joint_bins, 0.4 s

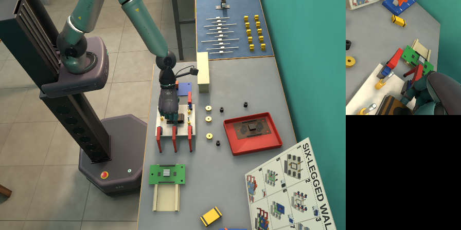R joints 0 42 -31 111 -36 27 109, 416 -283 69, 0 0 -100, -17 -99 0, 19, tips 15 23 124, 16 68 125, 7 44 68, -10 40 61, -21 40 55. Torso joints 681. Base. Camera 426 -919 972, -2 58 -81, 98 -13 -12

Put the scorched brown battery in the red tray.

130 107 130 126 131 147 112 7 128 132 127 128 124 127 128 128 126 128 129 126 128 129 126 128 128 128 128
